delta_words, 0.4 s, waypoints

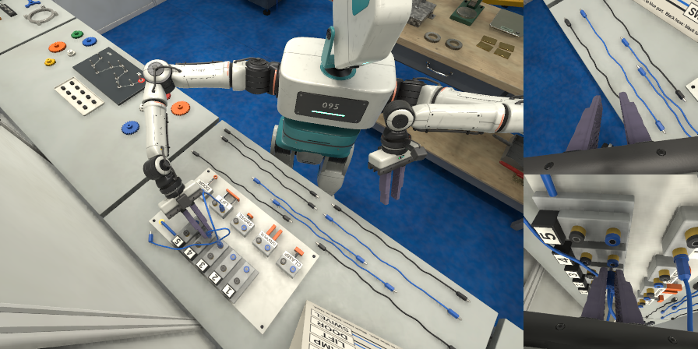R -178 842 260, 47 72 -51, 74 0 68, 13. L 383 710 326, 20 88 -44, -91 0 -40, 28. Base. Camera 1767, 0 87 49, 100 0 0

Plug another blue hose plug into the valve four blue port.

R left 1 tipaway 1 tipleft 1 close 13 L away 1 tipnear 1 ccw 1 B500500500
